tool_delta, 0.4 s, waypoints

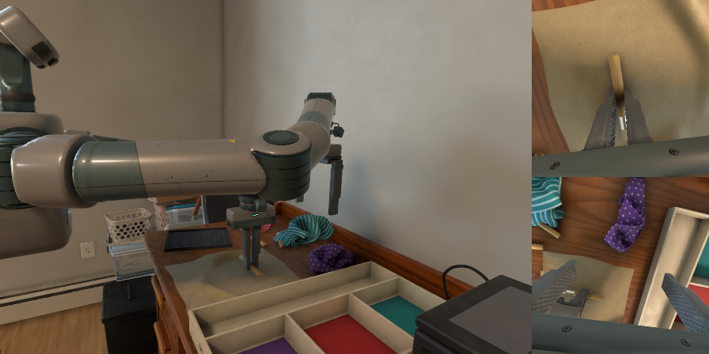R 138 221 808, 0 100 0, 52 0 -85, 128. L -35 400 805, 0 100 0, -88 0 -47, 13. Base. Camera 423, 0 18 98, 100 -2 0

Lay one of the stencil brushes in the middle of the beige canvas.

R500500500500500500500 L500500508500500498496
